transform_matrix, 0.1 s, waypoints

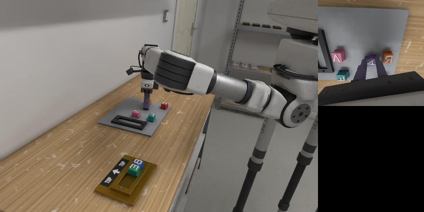R 559 -406 33, 1 -1 -100, -33 -94 0, 25. Camera 793 485 463, -28 -86 -43, -96 27 9
matrix: 0.945 -0.328 0.007 0.559 -0.328 -0.945 -0.007 -0.406 0.009 0.004 -1.000 0.033; gripper: 0.025

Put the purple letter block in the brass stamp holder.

matrix: 0.944 -0.330 0.007 0.559 -0.330 -0.944 -0.007 -0.406 0.009 0.004 -1.000 0.063; gripper: 0.019
